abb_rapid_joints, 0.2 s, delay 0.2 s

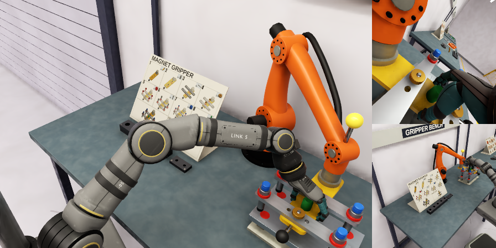R joints -16 49 -45 66 0 53 73, 611 -182 142, 13 1 -99, 15 -99 1, 62, tips 12 2 104, 17 75 105, 5 76 105. Torso joints 556. Base. Camera 62 -416 782, 45 67 -60, 83 -55 1
MoveAbsJ [-15.8,49.2,-44.7,66.4,-0.4,53.0,73.1], vmax, fine, tool0;
g_MoveTo 61.5;
Set_thumb [11.6,1.6,104.3];
Set_index [16.6,75.1,105.0];
Set_middle [4.7,76.4,104.9];
Set_torso [556.0];
Set_base [0.0,0.0,0.0];

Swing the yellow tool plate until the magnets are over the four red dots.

MoveAbsJ [-14.9,49.8,-44.1,65.2,0.2,53.4,72.8], vmax, fine, tool0;
g_MoveTo 46.6;
Set_thumb [13.6,27.8,102.1];
Set_index [17.3,59.6,104.2];
Set_middle [3.7,66.6,104.3];
Set_base [-0.1,0.1,0.0];
